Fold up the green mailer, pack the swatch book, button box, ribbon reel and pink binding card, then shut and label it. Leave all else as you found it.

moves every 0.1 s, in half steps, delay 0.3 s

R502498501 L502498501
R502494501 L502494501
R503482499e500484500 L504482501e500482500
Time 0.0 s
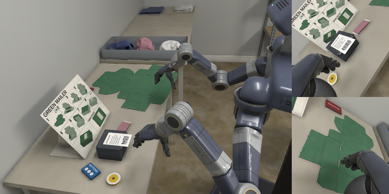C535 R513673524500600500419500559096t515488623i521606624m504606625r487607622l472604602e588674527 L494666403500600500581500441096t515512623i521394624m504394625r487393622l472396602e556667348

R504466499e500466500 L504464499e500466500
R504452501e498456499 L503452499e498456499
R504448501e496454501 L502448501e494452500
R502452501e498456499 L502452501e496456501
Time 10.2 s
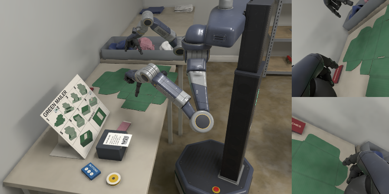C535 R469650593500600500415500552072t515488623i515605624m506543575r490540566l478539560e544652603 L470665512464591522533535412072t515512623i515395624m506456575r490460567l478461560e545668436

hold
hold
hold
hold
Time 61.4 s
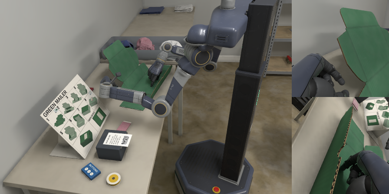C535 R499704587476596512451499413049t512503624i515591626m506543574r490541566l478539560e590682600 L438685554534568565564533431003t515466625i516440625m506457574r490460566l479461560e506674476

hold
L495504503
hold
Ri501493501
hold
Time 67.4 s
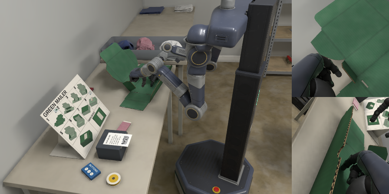C535 R499704587476596512451499413049t512503624i515591626m506543574r490541566l478539560e590682600 L480679545479594528579533448034t515487625i515420625m506457574r490460566l479461560e557686483

L530504480504494512500e580452455
hold
hold
Ri502490500 L494504504
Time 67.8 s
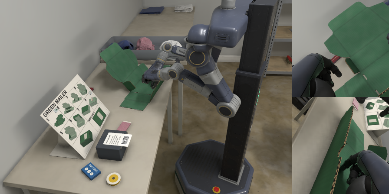C535 R499704587476596512451499413049t512504624i515591626m506543574r490541566l478539560e590682600 L490679539466589529577545454034t515487625i515420625m506457574r490460566l479461560e586675472

hold
L500508500500498500500
L512524496501496504500
Ri501489501 L522540492502496507500
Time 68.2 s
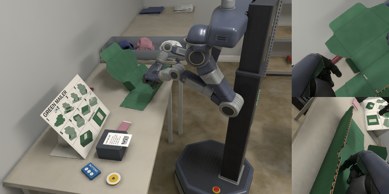C535 R499704587476596513451499413049t512503624i515591625m506543574r490541566l478539560e590682600 L490679539466589529577544454034t515487625i515420625m506457574r490460566l479461560e586675472

L514558496
L497562503501498503500
L467532510501498504500
Ri502489501 L446498516502500507500
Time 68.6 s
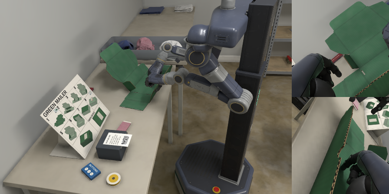C535 R499704587476596513451499413049t512503624i515591625m506543574r490541566l478539560e590682600 L494687538462588530576548457034t515487625i515420625m506457574r490460566l479461560e596666468

L444484530502500507500
L454482542503498505500t500499500
L466484552503498503500
L476488559500500500500t501497500
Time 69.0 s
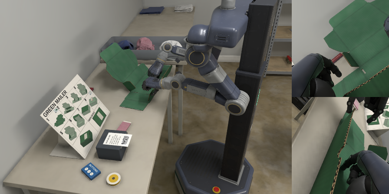C535 R498704587476596513451499413049t512503624i515591625m506543574r490541566l478539560e590682600 L484688542457585531574553458036t514489625i515420625m506457574r490460566l479461560e588673472

L489494564497502491500
L504498565494504481500t502496499
L512504559489504475500
Rt508515500i502489502 L519510551488504473500t502497500
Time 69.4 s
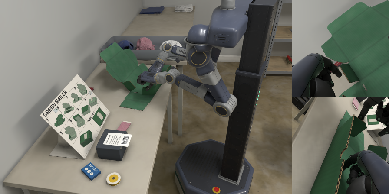C535 R498704587476596513451499413049t512503624i515591625m506543574r490541566l478539560e590682600 L481686555460587530576549457035t514488625i515420625m506457574r490460566l479461560e577681479

L530516542490504473500
L537520536492502480500
L521514520495502490500t502501500
Rt507514500 L504506508
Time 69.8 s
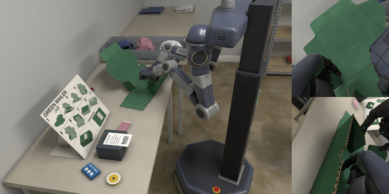C535 R498704587476596512451499413049t512504624i515591626m506543574r490541566l478539560e590682600 L487687564476594524582533452031t514485624i515420625m506457574r490460566l479461560e555687481

Ri501488500 Lt501502500
L492502499502500501500
L475494485505498510500
L462490470507496517500t501502500
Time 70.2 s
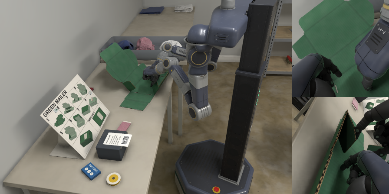C535 R498704587476596512451499413049t512504624i515591626m506543574r490541566l478539560e590683600 L490689567481596522583528451032t516485624i515420625m506457574r490460566l479461560e551687481

L463492458509496522500t500502500
L470496452511496525500
L481500445509496524500t499500500
L487502445508496522500
